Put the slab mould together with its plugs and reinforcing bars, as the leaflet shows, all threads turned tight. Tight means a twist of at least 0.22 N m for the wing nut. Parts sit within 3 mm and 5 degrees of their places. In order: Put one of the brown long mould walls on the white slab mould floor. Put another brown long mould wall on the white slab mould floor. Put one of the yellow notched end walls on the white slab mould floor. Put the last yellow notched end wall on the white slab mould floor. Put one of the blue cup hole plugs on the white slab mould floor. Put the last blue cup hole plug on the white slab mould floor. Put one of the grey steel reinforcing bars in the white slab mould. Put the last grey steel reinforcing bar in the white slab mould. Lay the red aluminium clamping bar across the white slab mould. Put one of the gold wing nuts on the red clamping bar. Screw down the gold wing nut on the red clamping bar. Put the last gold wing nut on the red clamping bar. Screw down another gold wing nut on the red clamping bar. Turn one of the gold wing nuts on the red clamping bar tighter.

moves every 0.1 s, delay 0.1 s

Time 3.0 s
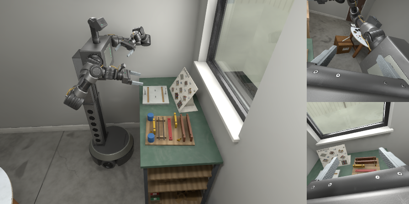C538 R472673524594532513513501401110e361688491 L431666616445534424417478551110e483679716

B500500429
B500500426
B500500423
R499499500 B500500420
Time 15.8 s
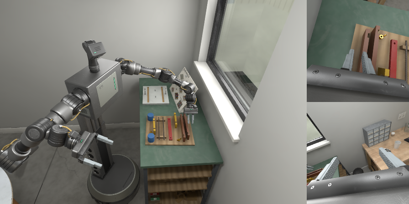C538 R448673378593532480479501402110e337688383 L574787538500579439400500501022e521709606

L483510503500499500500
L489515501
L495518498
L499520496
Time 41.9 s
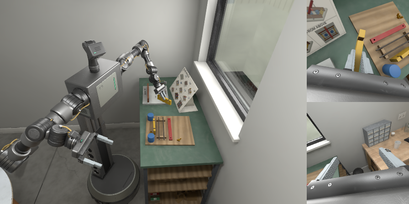C538 R448673378593531480479501402110e337688383 L524773607550579464442500419015e470674673

L473500552500470500500e480487505
L473502552500471500500e487490502
L474507549500473499500e494497502
L477514544501476500500
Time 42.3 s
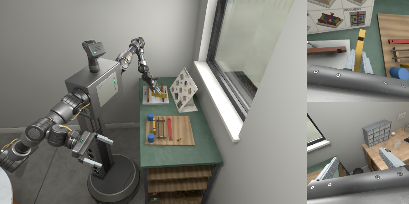C538 R448673378593531480479501402110e337688383 L513774628560579487479499402015e462667676

L486520528501484500500
L494523514
L498516503500498500500
L500507500
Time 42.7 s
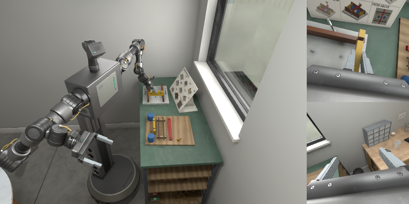C538 R448673378593531480479501402110e336688383 L507782641562579502502500400015e465673675

hold
hold
hold
L499501499
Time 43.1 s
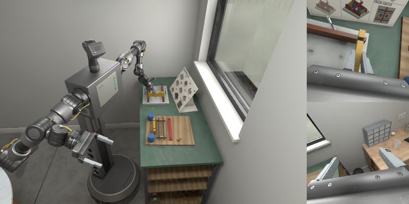C538 R448673378593532480479501402110e336688383 L507782641562579502503500400015e466674675

L499503498
L499506499
L500508500
L500509500
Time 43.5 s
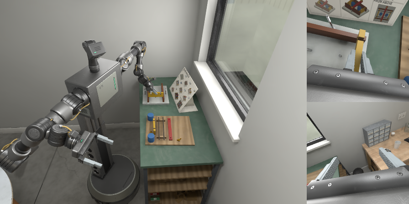C538 R448673378593532480479501402110e336688383 L506784640562579502503500400015e467676674

L500510499
L500515500
L500519500
L500522500
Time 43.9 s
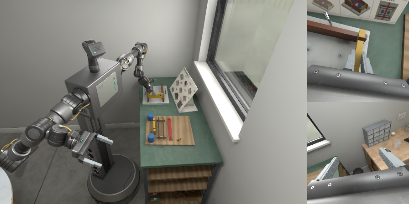C538 R448673378593532480479501402110e336688383 L506789640562579502503500400015e471681673

L500521500
L500515500
L499509500
hold
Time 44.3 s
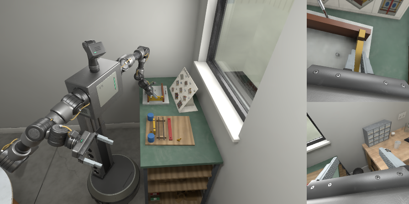C538 R448673378593532480479501402110e336688383 L507796640562579502503500400015e474688671

hold
hold
hold
L500501500500500500513
hold
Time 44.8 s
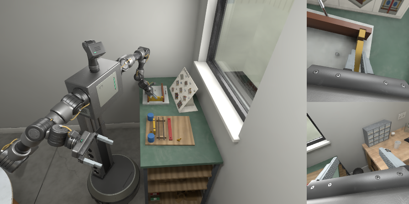C538 R448673378593532480479501402110e336688383 L506797640562579502503500400015e474688671

hold
hold
L500493500
L500482499
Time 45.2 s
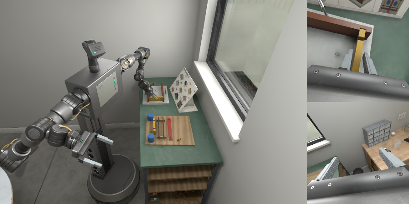C538 R448673378593532480479501402110e336688384 L506796640562579502503500400028e474688671

L500469496500502500500
L500459489500505499500
L500460474499512498508
L499471457499520497500
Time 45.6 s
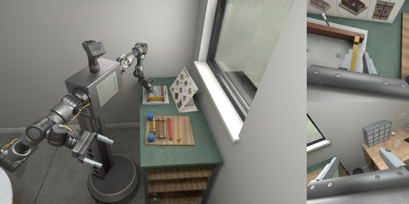C538 R448673378593531480479501402110e336688383 L506784637562578499498500400028e469679674

L499484445499526497500
L499494439499528496500
L498498440499528496500
L497500440498528497500
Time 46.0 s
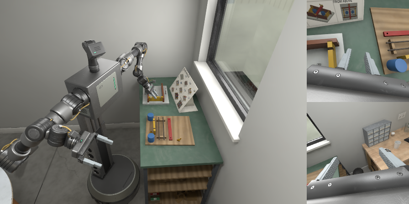C538 R448673378593532480479501402110e336688383 L506778616562575477465500407036e469677674

L497499440498528497500
L495499440497528497500
L494499441497528497500
L495499441497528498500
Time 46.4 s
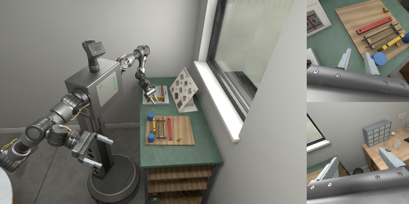C538 R448673378593531480479501402110e336688383 L504778592551572453432500427036e474684671

L495500442497528498500
L495500441497528498500
L494500442497528499500
L494500443496528499500
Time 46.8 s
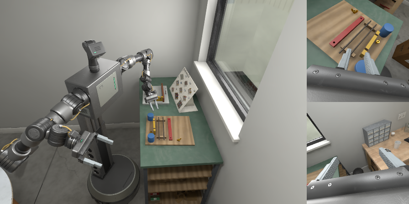C538 R448673378593532480479501402110e336688383 L501778566528568432407501462036e484694664

L493505447496526500500e534520471
L494512452497524500500
L496519465498517500500
L498523482499509500500
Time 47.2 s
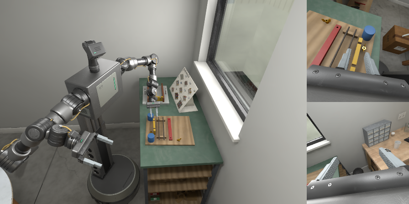C538 R448673378593532480478501402110e337688383 L499782547505565424400500493036e496702653

L498519495
L499510501
hold
L500500500
